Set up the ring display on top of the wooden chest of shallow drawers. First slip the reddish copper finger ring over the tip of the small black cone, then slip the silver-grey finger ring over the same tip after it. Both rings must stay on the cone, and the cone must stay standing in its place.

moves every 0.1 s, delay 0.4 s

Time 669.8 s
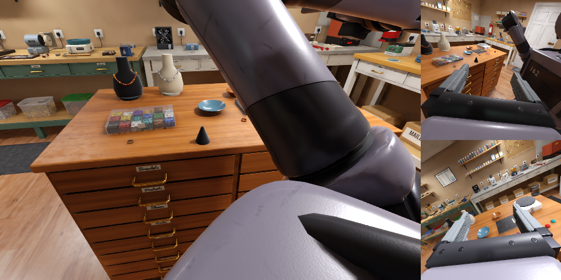C533 R563502377489508599597523509094e498490314 L412524258570507571571501430094e400575182

hold
R499509504
R498523511
R495535519
R491542526
R487543530e494520515
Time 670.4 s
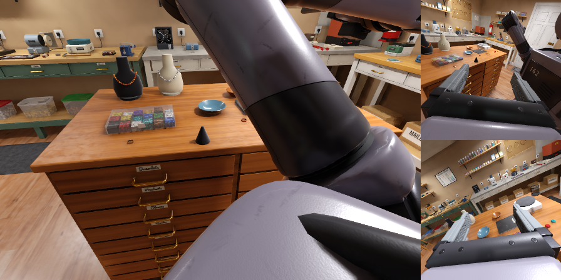C533 R563503378489508599597523509094e498491314 L412524258570507571571501430094e400575182

R483541533500500500460
R480538534500501500460
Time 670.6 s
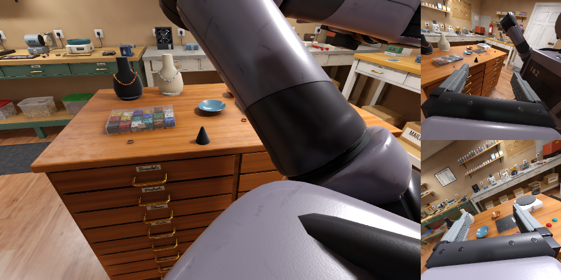C533 R562511382489508599597523509094e497494318 L412524258570507571571501430094e400575182

R478535535499502500482
R479532533496506498500e481523497
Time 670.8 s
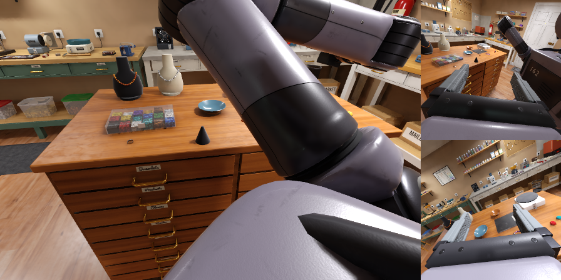C533 R559520389490508599597523508094e496499321 L412524258570507571571501430094e400575182

R482529530493511495500e476521488
R483528528489512494500e478518486
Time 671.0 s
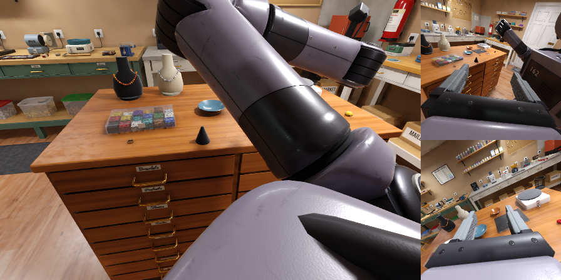C533 R556526394490508599597523508054e495501323 L412524258570507571571501430094e400575182

R482529527485510494500e485510488
R483528525483507494500e495499493
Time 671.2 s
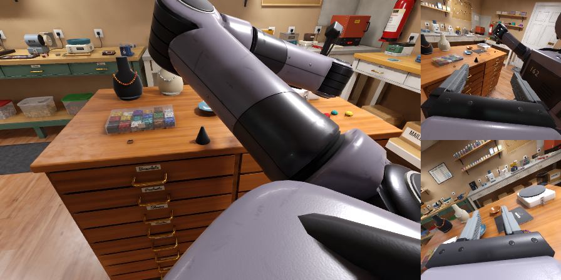C533 R551536403494510599598522504046e490509323 L412524258570507571571501430094e400575182

R484526521482503495500e505488499
R485525518481500496500
